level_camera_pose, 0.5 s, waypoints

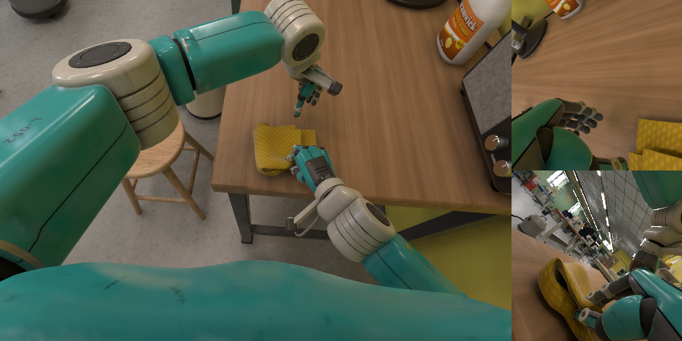R 61 387 194, -26 82 51, -27 -57 77, 3, tips 13 21 83, 14 35 83, 3 34 84, -8 29 80, -18 30 72. L 88 360 290, -9 96 -27, -62 -26 -74, 40, tips 9 -6 83, 14 -56 83, 2 -56 83, -8 -56 80, -18 -58 72. Camera 414, 0 91 41, 100 0 0
R515597299474582551473443577003t500500500i500500500m500500500r500500500l500500500 L522590322491596473438474426040t500500500i500500500m500500500r500500500l500500500

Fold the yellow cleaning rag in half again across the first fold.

R515590301473574562479433571000t501528484i498482491m500491495r501498499
